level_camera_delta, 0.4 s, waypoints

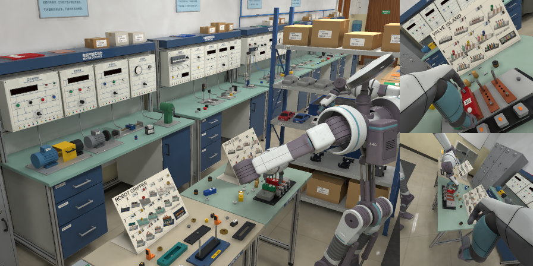R 881 785 2518, 0 100 0, -93 0 -36, 22, tips 24 29 133, 25 88 135, 9 54 92. L 459 1080 2136, 0 100 3, 82 2 -57, 53, tips 21 -8 153, 21 -105 154, 9 -56 79. Base. Camera 1169, 0 34 94, 100 0 0

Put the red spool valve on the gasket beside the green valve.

R500499500500500500501t500500500i500500500m500499500 L500508500500500500485t501474498i503526497m500500500 B500500500
